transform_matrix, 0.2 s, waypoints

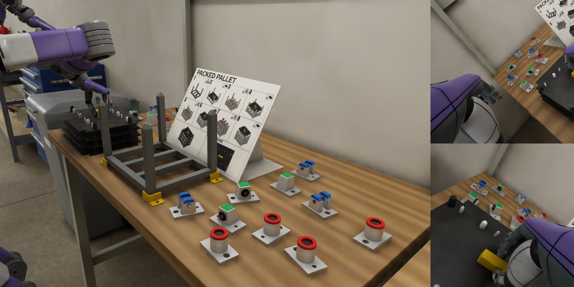R 461 76 105, 0 0 -100, 100 -5 0, 11, tips 15 35 123, 23 61 124, 6 61 124, -10 41 58. L 402 370 309, 1 0 -100, -95 30 -1, 96, tips 15 12 123, 21 -106 124, 4 -106 125, -13 -107 122. Base. Camera 8 -1134 451, 60 71 -36, 76 -65 0
right matrix: 0.054 0.999 -0.004 0.461 0.999 -0.054 -0.004 0.076 -0.005 -0.003 -1.000 0.105; gripper: 0.011; thumb: 0.015 0.035 0.123; index: 0.023 0.061 0.124; middle: 0.006 0.061 0.124; ring: -0.010 0.041 0.058
left matrix: -0.298 -0.955 0.010 0.402 -0.955 0.298 -0.002 0.370 -0.001 -0.010 -1.000 0.309; gripper: 0.096; thumb: 0.015 0.012 0.123; index: 0.021 -0.106 0.124; middle: 0.004 -0.106 0.125; ring: -0.013 -0.107 0.122
base: 0.000 0.000 0.000

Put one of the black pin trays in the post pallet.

right matrix: 0.054 0.999 -0.001 0.461 0.999 -0.054 0.001 0.068 0.001 -0.001 -1.000 0.179; gripper: 0.000; thumb: 0.016 0.050 0.118; index: 0.022 0.053 0.122; middle: 0.006 0.052 0.121; ring: -0.010 0.041 0.056
left matrix: -0.298 -0.955 0.011 0.402 -0.955 0.298 -0.002 0.370 -0.001 -0.011 -1.000 0.309
